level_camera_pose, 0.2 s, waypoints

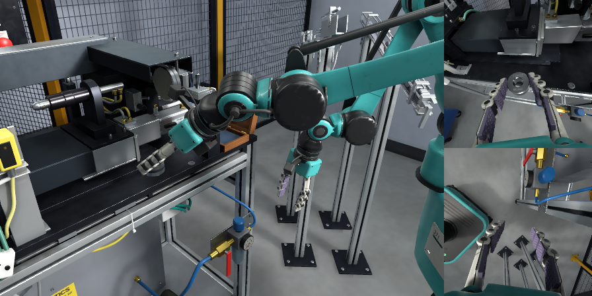R 202 623 861, -19 98 9, -56 -18 81, 60. L -144 369 648, -67 67 33, 44 0 90, 47. Camera 1349, 0 47 89, 100 0 0
R550656465481598509444482581060 L464592412433567533544500590047

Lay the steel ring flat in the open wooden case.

L480590419437568539553500585030
